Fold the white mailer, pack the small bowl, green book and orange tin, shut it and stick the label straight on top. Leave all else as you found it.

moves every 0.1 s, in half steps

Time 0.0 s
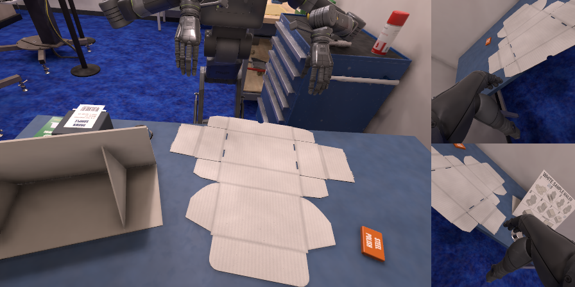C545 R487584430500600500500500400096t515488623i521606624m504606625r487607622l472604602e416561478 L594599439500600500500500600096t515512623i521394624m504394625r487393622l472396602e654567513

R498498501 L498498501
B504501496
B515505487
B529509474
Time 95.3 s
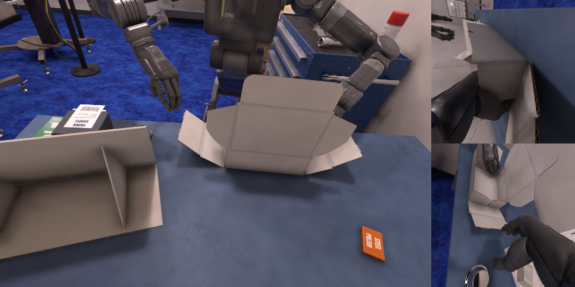C545 R466591385492600495582504443071t515508625i520594628m504593625r487596622l472596606e411548463 L574622363494571430599494486000t515462624i521448625m504449625r487451622l473452609e651570447

R439568500493498492500
R477590500495500493500i501505498
R498596501i501505498
R504572501497500499500i501506498e506528504
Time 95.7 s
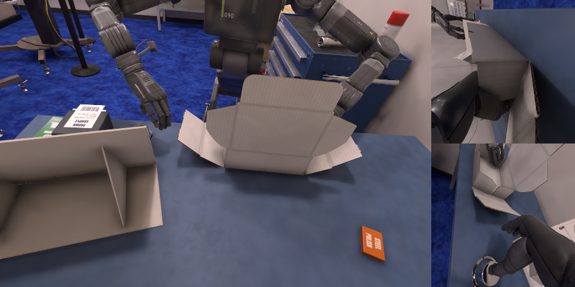C545 R462610385496600493583499444081t515499625i521595627m504595625r487596622l472596606e409557469 L574622363494571430599495486000t515462624i521448625m504449625r487451622l473452609e651570447

R503532501t500514501i500502500m500496500e502506499
Rt501528500i500494501m500492500
Rt502536497i499487502m500490500
Rt500486499i500501498m500504500
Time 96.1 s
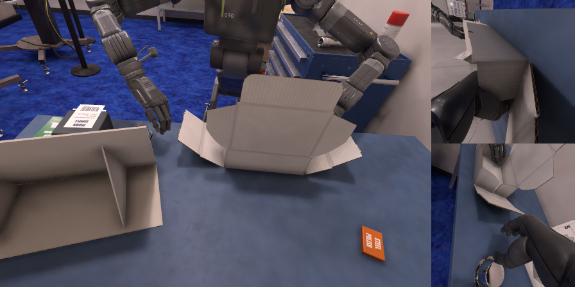C545 R462612385496600492583499444049t516525625i521589628m504588625r487596622l472596606e409558470 L574622363494571430599494486000t515462624i521448625m504449625r487451622l473452609e651570447

hold
R501498502
R501496504
R501496504
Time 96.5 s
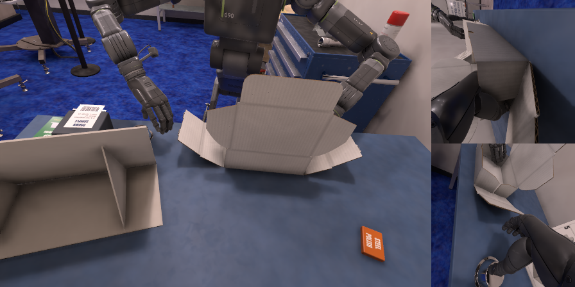C545 R462611385496600492583499444081t515499625i521595626m504595625r487596622l472596606e409558470 L574622363494571430599494486000t515462624i521448625m504449625r487451622l473452609e651570447

hold
hold
L501500502496500499500
L501498502
L501498502496502501500
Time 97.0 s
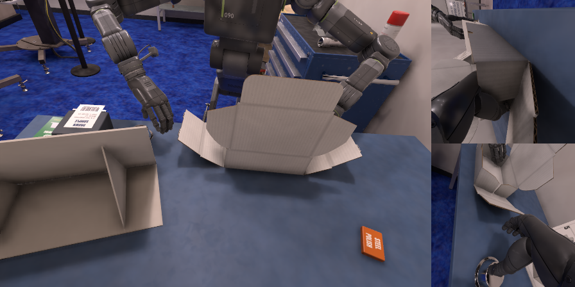C545 R462611385496600492583499444082t515498625i521595625m504595625r487596622l472596606e409558470 L574622363494570429599494486000t515462624i521448625m504449625r487451622l473452609e651570447

Lt500485494i499508496
hold
hold
hold
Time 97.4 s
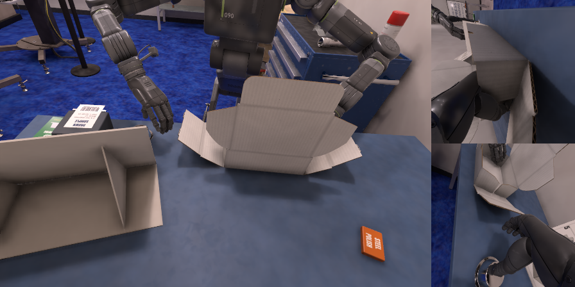C545 R462611385496600492583499444082t515498625i521595625m504595625r487596622l472596606e409558470 L574622363494570429599495486000t515462624i521448624m504449625r487451622l473452609e652570447

R533494484495494493500t500504500i500495500m500495500r500495500l500495502
R565488469491490486500t500510500i500489500m500489500r500489500l500490503
R569476472487488481500t500510500i500489500m500488500r500489500l500489502
R554466485482488479500t500510500i500489500m500488500r500489500l500489501
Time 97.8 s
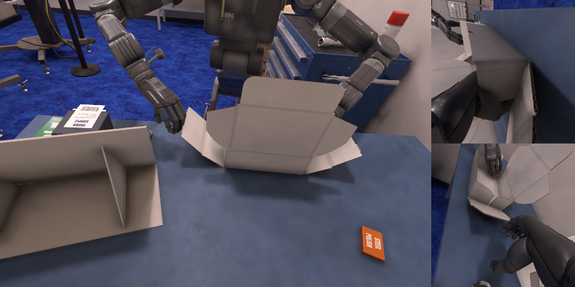C545 R474608380507599485586486450061t515508625i521584626m504583625r487585622l473585609e412561465 L574622363493570429599495486000t515462624i521448624m504449625r487451622l473452609e652570447

R561464492474486469500t500509500i500490500m500494500r500489500l500496500
R576470493469484460500t500509500i500495500m500495500r500495500l500496500 L498500501
R588476491470484456500t500498500i500499500m500499500r500496500l500496500
R593480487471484459500t500509498i500493499m500494499
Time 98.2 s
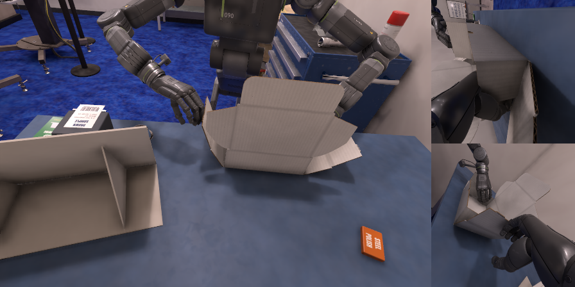C545 R489602378532589469583457464047t515515625i521577626m504577625r487577622l472579609e416571466 L573622363494570429599494486000t515462624i521448624m504449625r487451622l473452609e651570447

R595488486474484462500t502524494i500485497m500491498e555570487
R593496489478484467500t503535490i500481495m500489497
R580506491482486479500t499494501i500506501m500503501
R568512493488490489500m500508503
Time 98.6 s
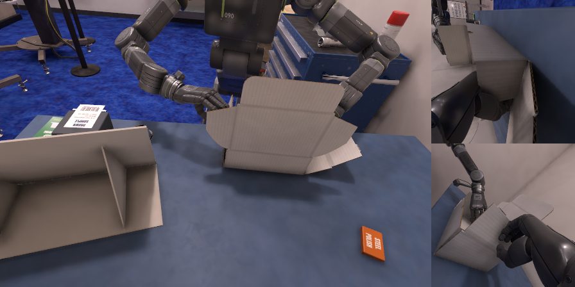C545 R511601374556573461574434483022t516532622i521567624m504571624r487576622l472577609e429585463 L574622363494570429599495486000t515462624i521448624m504449625r487451622l473452609e651570447

R553514494495494498500t498479505m500510503
R544516497503500503500i500507501m500503500
R534516501520508514500i501508501m500499499 Lt499486495i499510496r501502499
R529516503531516527500i501509501e478420455
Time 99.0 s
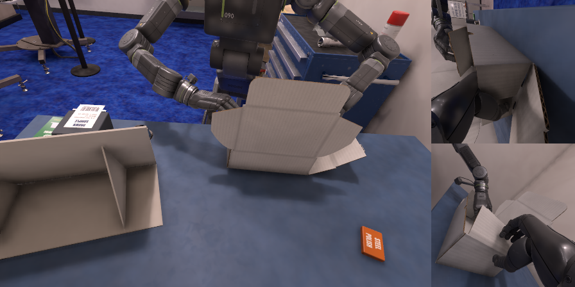C545 R518604373553577464576438480041t515519624i521573625m504576625r487576622l472577609e433585459 L574622363494570429599495486000t515462624i521447625m504451625r488454621l473452609e652570447

R517518500513514542500i501507501e478406448
R510524499486504551500e491420456
R508528497472494552500e505442465
R508526497468488549500i500499500
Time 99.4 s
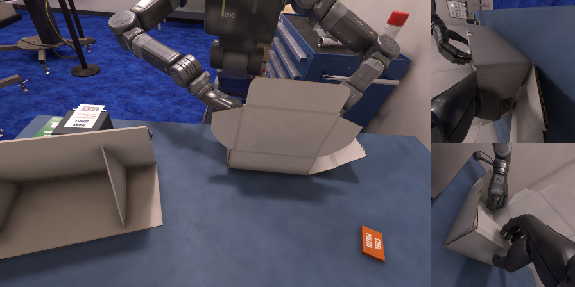C545 R521609373524588459591465477044t515518624i521580626m504575625r487576622l472577609e431568449 L574622363494570429599495486000t515462624i520447625m504451625r488454621l473452609e652570447

R503530497469486545500i500498500
R499530496473488537500i500497500
R497522497483492525500i500496500
Ri500496500
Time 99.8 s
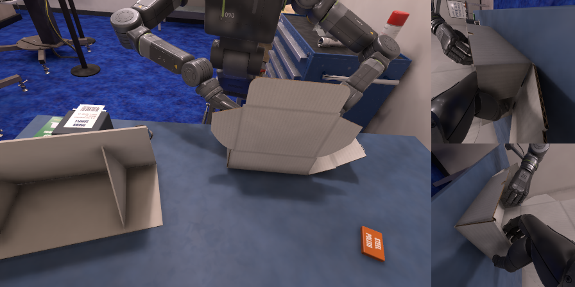C545 R521614371505582444599488490043t515518624i521578625m504575625r487576622l472577609e434565446 L574622363494570429599495486000t515462624i520447625m504451625r488454621l473452609e651570447

Ri500496500
Ri500496500
hold
R493506498497500503500t500504500i500499500m500496500r500495500l500497500
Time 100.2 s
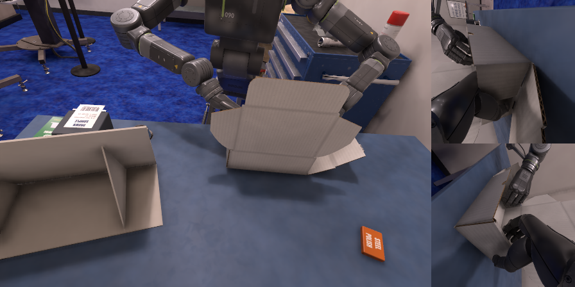C545 R521615371504582443599488490042t515518624i521576626m504575625r487576622l472577609e434565446 L574622363494570429599495486000t515462624i520447625m504451625r488454621l473452609e651570447

R487516498485498512500t500505500i500501500m500495500l500496500 Lt498486495m500503499
R482524498480496515500t500505500m500495500r500494500l500496500
R482522498t500504500m500501500r500494500l500496500
R485518499t500504500m500501500r500494500l500495500
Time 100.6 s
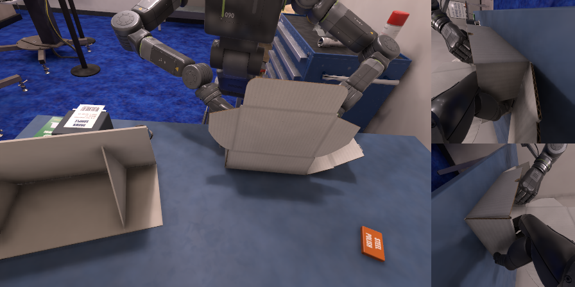C545 R518618371500577436600495493036t515524624i521577626m504573625r487568622l472572609e434568447 L574622363493570429599495486000t514462624i520448625m504450625r488453621l473452609e651570447

R487514500499500498500t500504500r500494500l500495500
R487512500501500496500t500504500r500499500l500495500
R485510501501502496500t500504500l500494500
R485508501501502496500t500504500l500494500
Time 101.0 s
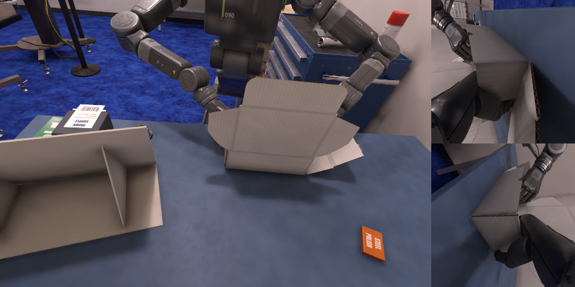C545 R517620371502576435599492494031t515529624i521577626m504573625r487569623l472565610e432569449 L574622363493570429599495486000t514462624i520448625m504450625r488453621l473452609e651570447

R487506500t500504500r501498499l500494500
Rt500504500l501499500
Rt500504500
R491500499t500504500r500499500
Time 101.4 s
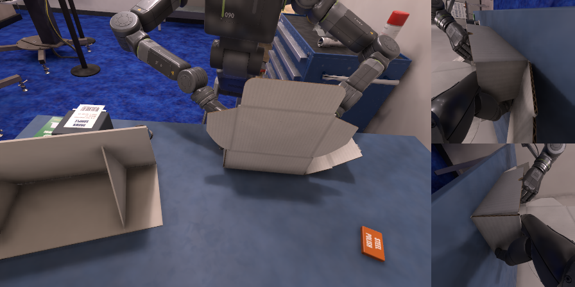C545 R517620371503576435599491494026t515534625i521577626m504573625r487569622l472564610e432569449 L574622363493570429599495486000t514462624i520449624m504450625r488452622l473452609e651570447

R492496501501502497500t500504500
R494492500t500504500 Lt500485495i500508497m500503498
R494488500t500504499i500497500m500498500r500500499l500507499
R496484499501500497500t502520491i500488498m500493498
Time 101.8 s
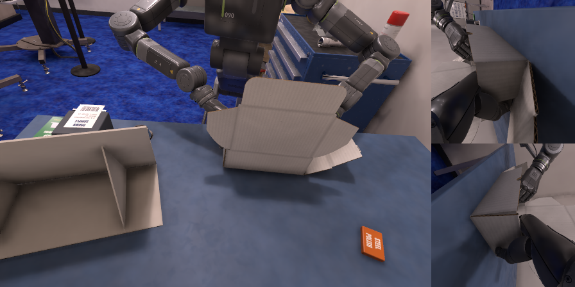C545 R516619371503576435599491493024t515536625i521577626m504574626r487570622l473566610e431568450 L573622363494570429599495486000t514463624i521449625m504450625r488452622l473452609e651570447

Rt504535481i500479495m501488496r501497499
Rt506539476i499477493m501486495r501492498
Rt505537478i499478494l500499500
Ri499478494r500491498l500497500
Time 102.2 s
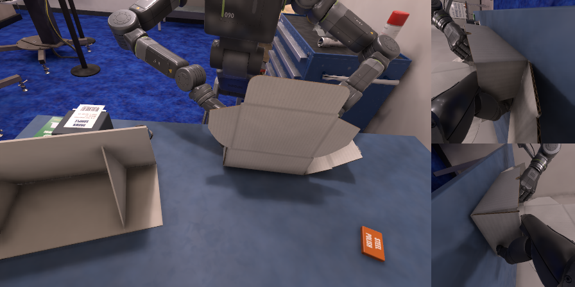C545 R516618371504576436599490494016t516540623i521572625m504571625r488569622l472571609e431567449 L573622363493570429599495486000t514463624i521449625m504450625r488452622l473452609e651570447

hold
Ri500482495l500500501
Rt505536478i500484495m500491497r501495499l500502500
hold
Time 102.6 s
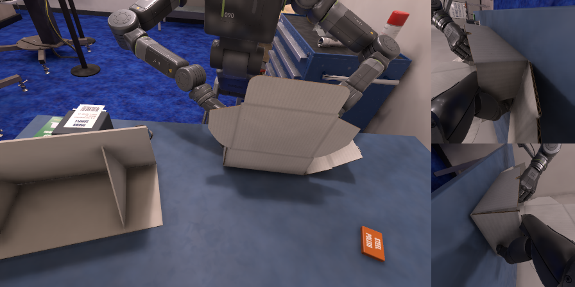C545 R516618371503577436599490493012t516541623i521568624m504568624r488567621l472570609e431567449 L574622363493570429599495486000t514463624i521449625m504450625r488452622l473452609e651570447

hold
R500498500l500499500
R501508502498500501500t503530484i499489497m500494498r500498499
R501516502499500503500t502523489i499493498m500496499
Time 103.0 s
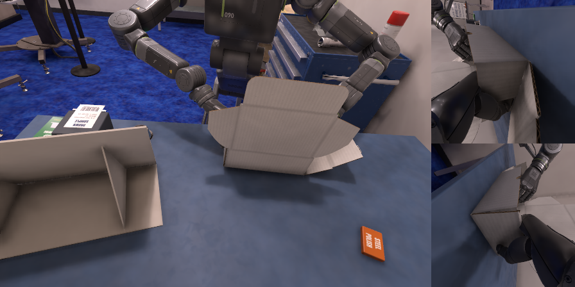C545 R516620371503576436599491494012t516541623i521569624m504568624r488568621l473569609e431568449 L574622363493570429599495486000t514463624i521449625m504450625r488452622l473452609e651570447

R501516502t500515494i500497500m500498500l500501500
R500512500t499509496i500499500m500499500r500497500
Rt499507497i500501500r500498500 Lm500502499r500504498
Rt499505498i500502500m500501500
Rt499504499i500502500r500499500
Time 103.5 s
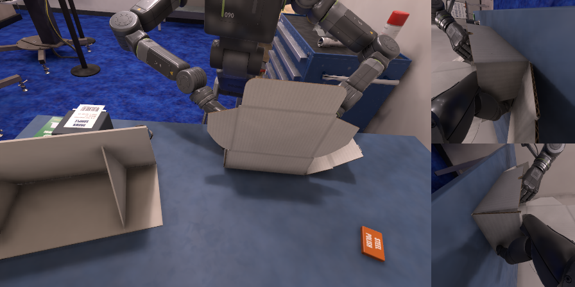C545 R516621370503576436599491494016t515540623i521571625m504570624r487567621l473570609e432568449 L574622363494570429599495486000t514463624i521449625m504450625r487453621l473452609e651570447

R496510501t500503499i500501500
Rt501508497i500498500r500501500
R496508501499502498500t503521491i500491498m500496499r500499500l500499500
R496504501t505534481i500483495m500491497r501497499l500498500
R496500501499500498500t506537478i499482495m500490497r501494499
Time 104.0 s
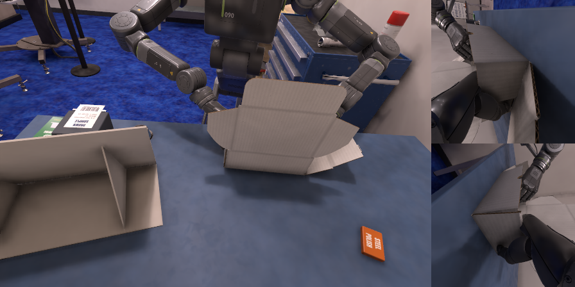C545 R516621371503577436599490493013t515541623i521569624m504569624r487568621l473570609e432569450 L574622363494570429599495486000t514463624i521449625m504450625r487453621l473452609e651570447

R498494501i499482495m500490497l500498500
R498488501t506536478m501490497 Lr502505498
R501486502r500494498
R499488503l500501500
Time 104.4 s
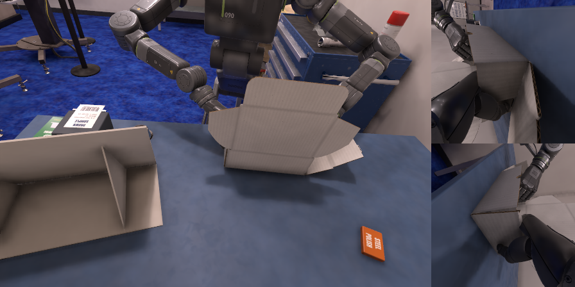C545 R516619370502577437599491492008t516543623i521565624m505566624r488567621l473568609e431568449 L574622363493570429599495486000t514463624i521449625m504450625r488453622l473452609e652570447

R499492503t505536477
Ri500487495
Rt505537477i500486495m500491497r500494499l500498500
hold
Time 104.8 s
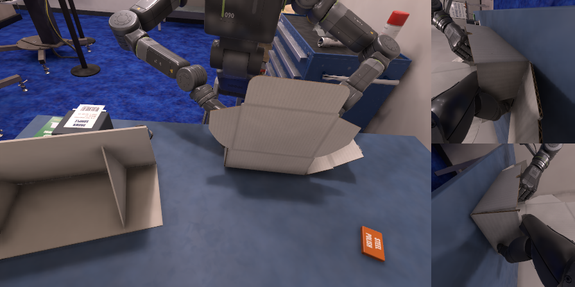C545 R515619370502577437599491492006t516544622i522564624m505565624r488566621l473568609e431568449 L574622363493570428599495486000t514463624i521449625m504450625r488454621l473452609e652570447

hold
Rr501493498l500498500
R501498504t504533480i499490496m500493497r501495499
R501506504497498499500t503526487i499495499m500496499r500496499
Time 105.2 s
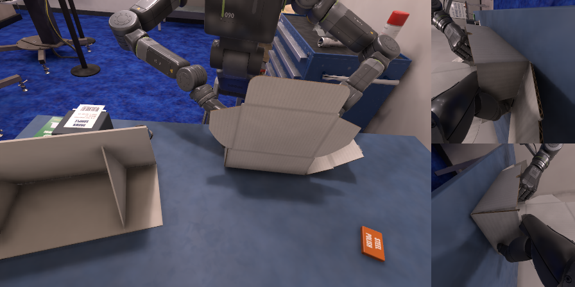C545 R515619370502577437599491492004t516544622i522562623m505564624r488565621l473568609e431568449 L574622363493570428599495486000t514463624i521449625m504450625r488454621l473452609e652570447

R501514504t501519492i499499500m499498500
R501514504496498499500t500513495i499502501m499500500
R499510503t500509496i500503500r500497499
Rt500507497i500504501m500501500l501500500
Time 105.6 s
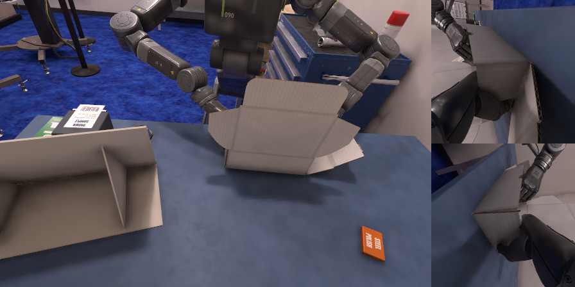C545 R516620370502577436599492493006t515543623i521565624m504565624r487565622l473567609e432569449 L574622363494570429599495486000t514463624i521448625m504450625r488454621l473452609e651570447

Rt500506498i500502500
R496510501t501505498i500501500r500499500l500499500
Ri500501500m500501500l499500500
Rt501511496i500498500m500499500l499500500
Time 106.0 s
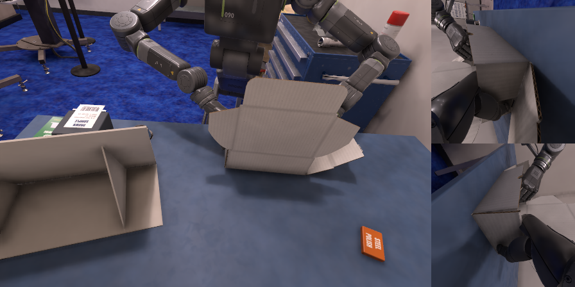C545 R516620370502577436599491493010t516542623i521567625m504566625r487565622l473567609e432569449 L574622363494570429599495486000t514463624i521448625m504450625r488454621l473452609e651570447

R494508502499500498500t503525488i500490497m500495498r501496499l500499500
R494504502499500496500t505537477i499482493m501491496r501494498l500498500
R497500503t506538476m501491496r501493498
R499494503i499486495l500496499
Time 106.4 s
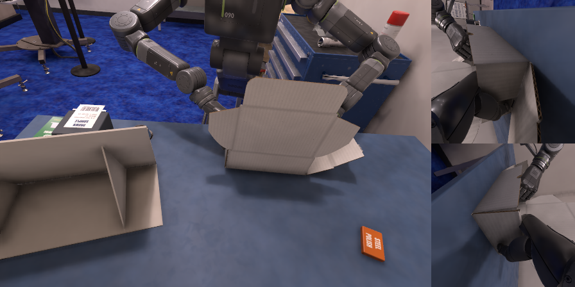C545 R516620370503577436599490492004t515544623i520562623m504564624r488565622l473567609e432569449 L574622363493570429599495486000t514463624i521448625m504450625r488454621l473452609e651570447

R499488503i500486495m500491497
R498486501
hold
R498494501
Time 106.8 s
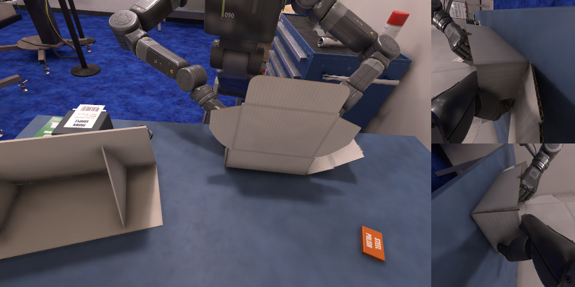C545 R516619370502577436599491493004t516544623i521562623m504564624r488565622l473567609e431568449 L574622363493570429599495486000t514463624i521448625m504450625r488454621l473452609e652570447

hold
hold
R499502503497500499500t505535479i499488496m500492497l500497500
R499510503498500501500t504528485i500492498m500494498r500494498
R501516502t503522489i500495498m500496498r500495498
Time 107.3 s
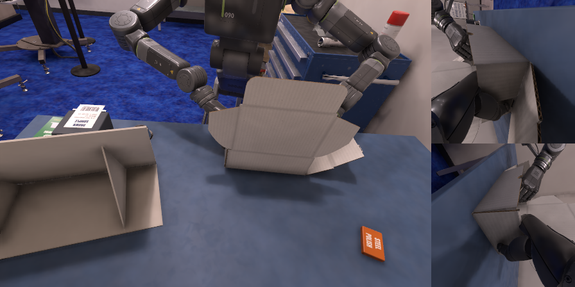C545 R516620370502577436599492493004t516545623i521563624m504564624r488565622l473566609e432568449 L574622363493570429599495486000t514463624i521448625m504450625r488454621l473452609e651570447

R501516502t502518492i500496499m500497499
R499522503497500499500t501516493i500498499m500498499r500497499l500498500
R499530503t501514494i500499500 Lt500485494m500501499
R496534501t502513494i500500501m500499499r500498499l500499500
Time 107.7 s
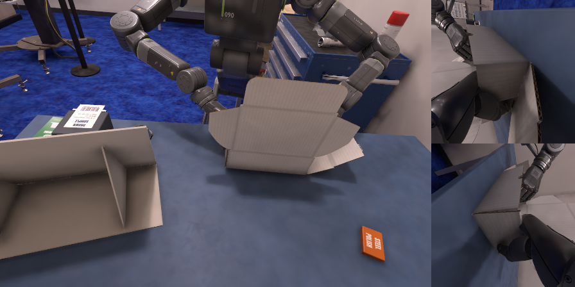C545 R516621370503577436599491493005t515543623i521563624m504564624r487565622l472566609e432569449 L574622363494570429599494486000t515463624i521448625m504450625r488454621l473452609e651570447

R496538501t502512495i500499500m500499500
Ri500500499
Rt502511496i500500499m500499500r500499500
hold
hold
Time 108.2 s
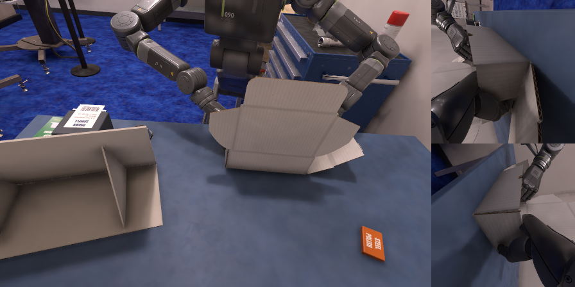C545 R516621371503577437599490492006t513543623i521564623m504565624r487566622l472567610e432569449 L574622364493570428599495486000t515462624i521448625m504450625r488454621l473452609e651570447

R498518501t503510497i500500501
R499504503
R492502503496500501500 L490500495
R480502505496502499500 L480500496499502498500i499509496m501500500
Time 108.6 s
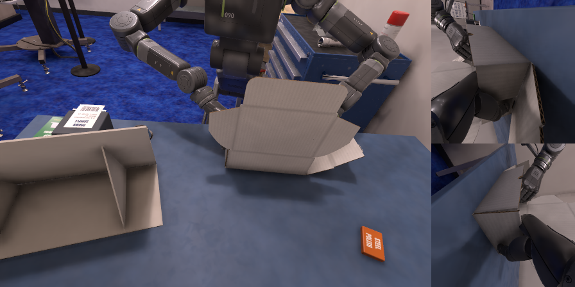C545 R516621371502577437599491492006t514544623i521565625m504565625r487566622l472567610e432569449 L573622363493570429599495486000t515462624i521448625m504450624r488454621l473452609e651570447

R467504509496506499500r500498499 L465500495499506498500
R455504511496508501500t501509496 L454500495500508500500
R446504515498510501500 L446500496500510500500
R441504514497510499500 L441500495500510500500
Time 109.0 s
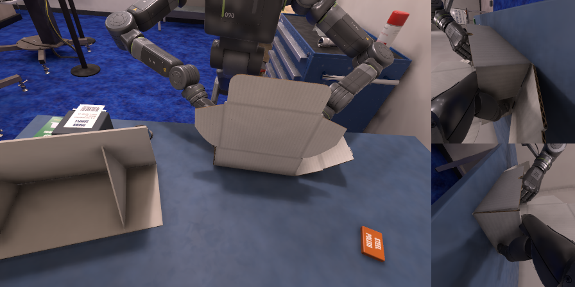C545 R508621373498577436599492487006t515544623i521565625m504565625r487566622l473567610e427570454 L565622362490570429598494481000t515462624i520448625m504450625r488455621l473452609e646575443

R441504514497510499500t500508497 L439500494500512500500
R443504513498510501500 L440500493500512500500
R451504513498510501500 L449500494500508500500
R459504510498508501500t500509497i500499499 L459500497500506500500
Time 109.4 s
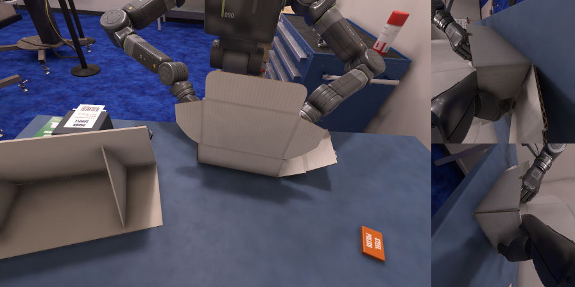C545 R496621375493577437597491479006t514544623i521565625m504565625r487566622l473567610e420570461 L551622360484570430596494473000t515462624i520448625m504450625r488455621l473452609e639579437

R471504508 L472500499500504500500
R481504507498502501500 L483500500500504500500
R489504504m500497499
hold
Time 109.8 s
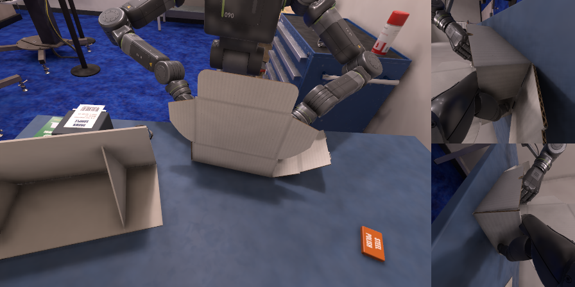C545 R493621376492577437597492478006t514544623i521565624m504565625r487566622l473567610e418570463 L548622360483570430595494471000t515462624i520448625m504450625r488455621l473452609e636581435

hold
R497506497497500503500t500504499m500499500r500499500l500499500 Lt500493498i500505498r500502499
R497506492498498507500t500501500i500501500m500501500r500500501l500501500 Lt501500500i500501500r500501500
R498502494t500499500r500501500 L498500501t500501500i500499500m500499500r500499500l500499500
R499496496t500499500i500502500m500502500r500502500l500502500 L497498499t500501500i500498500m500498500r500498500l500498500
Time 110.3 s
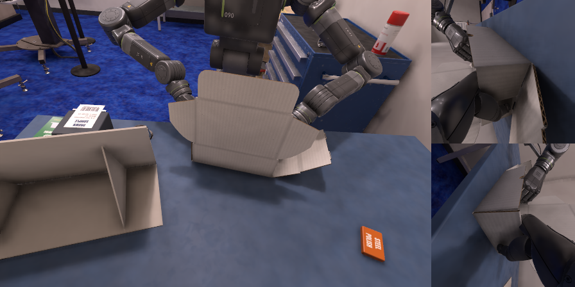C545 R493620375491577437598494479008t515543624i521566624m504566625r487567622l473568610e419569462 L548622360483570431595494471001t515464624i520447625m505450625r488455621l473452609e636581435

R497496499499500504500t500498499i500503500m500503500r500503499l500503500 L499498498t500501499i500497499m500497500r500497500l500497500
R498496501500500506500t500498499i500503500m500503500r500503500l500503500 Lt500502500i500497500m500496500r500496500l500496500
R501496502t500486500i500510501m500508500r500508500l500508500 L500496500t500509500i500491500m500488500r500489500l499487501
R501494502501500504500t500477501i500515501m500513500r500513500l500512500 L499492503t500516500i500486501m500483501r500479501l499482501
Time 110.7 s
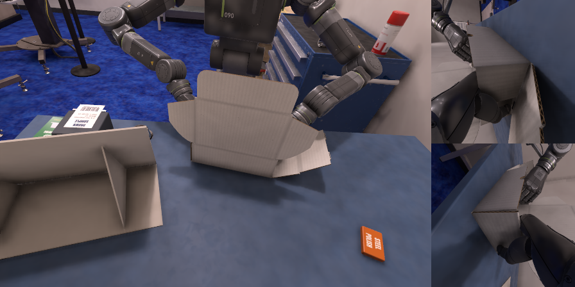C545 R493620375489577437598497479014t515540623i521569624m504569625r487570622l473571610e419569461 L548622359483570431595494471007t515467624i520443625m504446625r488451621l473447609e636581435

R499490503501500504500t500475501i500519501m500517500r500514500l500513500 L499490503t500522499i500482500m500482500r500477501l499481501
R499478504499500504500t500482500m500511500r500511500l500509499e497482492 L501488502t500522499i500482500m500483500r500479500l501483501
R501438502t500490500i500505500m500504500r500504500l500503499 L501484502t500517500i500482500m500482500r500481500l500479499
R503400503502502499500i500499500m500499500r500499500 L501472502500498500500t500516500i501483500m500482500r500484500l501484498
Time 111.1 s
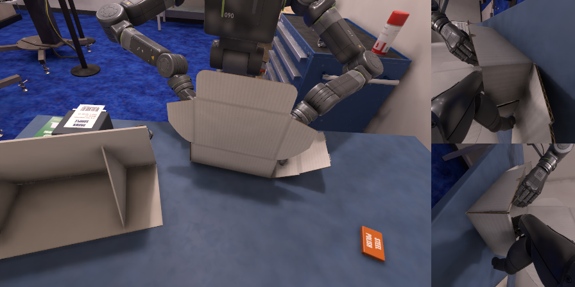C545 R493614375487576437598500479060t515512624i521589625m504586625r487586622l473585609e418565460 L548620359483570431595494471059t515494624i520419625m504420625r488420622l472419610e636580435

R510404509508516493500i500497500m500497500 L506430504509492501500t500509500r499487500l501490498
R521436518515532488500i500496500 L517390507518484504500t500502500
R530466526521544482500i500496500 L539388508532474506500t500497500i500499500l500497499
R535486528524552479500i500497500 L558414507544466504500l499497499
